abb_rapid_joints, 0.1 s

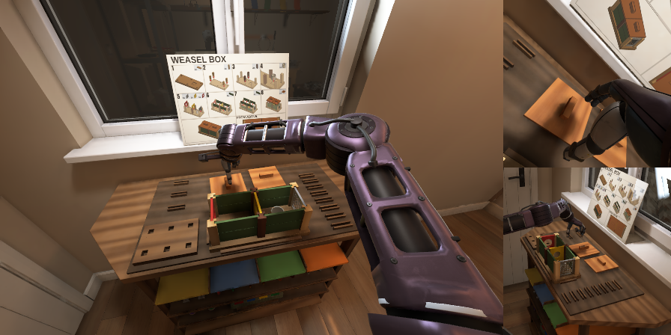R joints 108 21 -114 82 75 -59 69, 622 -42 134, -1 -1 -100, 100 0 -1, 72, tips 13 -3 104, 20 82 105, 5 82 105, -8 34 55, -18 32 50. Torso joints 574. Base. Head -12 36. Camera 137 -20 511, 79 -17 -59, -21 -98 0
MoveAbsJ [108.1,20.7,-113.9,81.8,74.8,-58.7,68.7], vmax, fine, tool0;
g_MoveTo 72.2;
Set_thumb [12.5,-2.8,104.3];
Set_index [19.8,82.0,105.3];
Set_middle [5.3,82.0,104.8];
Set_ring [-8.3,33.6,55.2];
Set_little [-17.9,32.3,49.6];
Set_torso [574.0];
Set_base [0.0,0.0,0.0];
Set_head [-12.2,36.1];

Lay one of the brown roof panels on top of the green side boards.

MoveAbsJ [101.9,15.4,-113.2,65.0,78.3,-52.8,56.2], vmax, fine, tool0;
g_MoveTo 72.9;
Set_thumb [12.6,-3.1,104.1];
Set_index [19.8,82.2,105.1];
Set_middle [5.3,82.5,104.7];
Set_ring [-8.3,33.8,55.1];
Set_little [-17.7,32.3,49.2];
Set_torso [573.0];
Set_base [-0.1,0.0,0.0];
